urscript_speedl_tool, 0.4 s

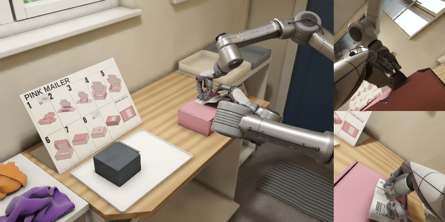R 163 699 1258, 2 100 -1, -72 2 69, 0, tips 18 48 134, 26 55 136, 6 53 134, -11 47 60. L 220 683 1218, -71 44 55, 34 90 -29, 22, tips 17 -42 135, 28 -82 139, 10 -78 136, -11 -46 60. Base. Camera 1591, 0 52 85, 100 0 0

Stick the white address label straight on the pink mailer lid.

speedl(in_tool([0.001, 0.000, 0.013, 0.00, 0.00, 0.00]), a=5) # right
rq_move(255) # right
set_thumb([0.000, 0.000, 0.000]) # right
set_index([0.000, 0.000, 0.000]) # right
set_middle([0.000, 0.000, 0.000]) # right
set_ring([0.000, 0.000, 0.000]) # right
speedl(in_tool([0.000, 0.000, -0.001, 0.00, 0.00, 0.00]), a=5) # left
rq_move(201) # left
set_thumb([0.000, 0.000, 0.000]) # left
set_index([0.000, 0.000, 0.000]) # left
set_middle([0.000, 0.000, 0.000]) # left
set_ring([0.000, 0.000, 0.000]) # left
set_base([0.000, 0.000, 0.000])
